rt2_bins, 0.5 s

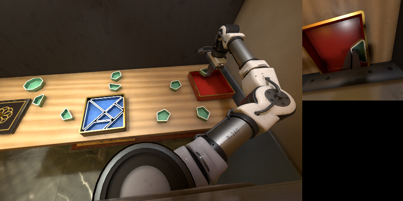R 749 -389 64, 0 0 -100, 100 2 0, 2. Base. Head -6 54. Camera 243 -8 547, 59 -6 -81, -10 -99 0

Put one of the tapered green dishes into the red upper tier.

0 128 128 118 128 128 128 255 128 128 128 128 128
